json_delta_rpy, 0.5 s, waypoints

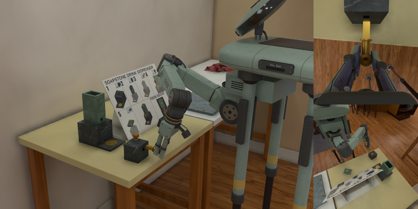R 361 316 63, 30 8 -95, 24 -97 0, 23. Base. Camera -508 1244 718, 65 -68 -34, -72 -69 0

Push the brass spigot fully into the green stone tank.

{"arm": {"position": {"x": 51.0, "y": -0.2, "z": 86.3}, "rotation": {"roll": -0.3, "pitch": 0.6, "yaw": -0.4}, "grip": 0.11}, "base": {"forward": -0.2, "left": -0.1, "turn_left": 0.0}}
